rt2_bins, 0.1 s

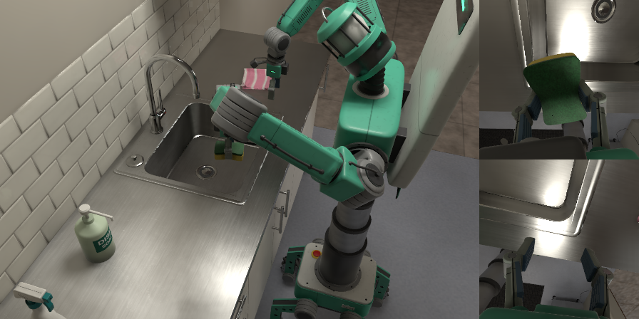R 388 -271 153, 0 0 -100, -1 -100 0, 70. L 444 89 140, 0 0 -100, 22 -98 0, 48. Base. Camera 65 1112 1124, 23 -69 -69, -95 -31 -1

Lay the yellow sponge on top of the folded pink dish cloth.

0 128 128 128 128 128 128 100 128 128 128 128 128 128 153 128 128 128
